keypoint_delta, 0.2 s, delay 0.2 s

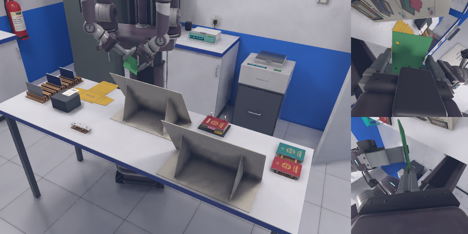R -264 605 1506, 74 67 8, -67 72 14, 2. L -217 641 1463, -74 66 12, -67 -72 -17, 94. Base. Camera 915, 2 56 83, 100 -3 0

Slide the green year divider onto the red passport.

R500500500496503501503497500 L490498500505513501514505500 B500500500
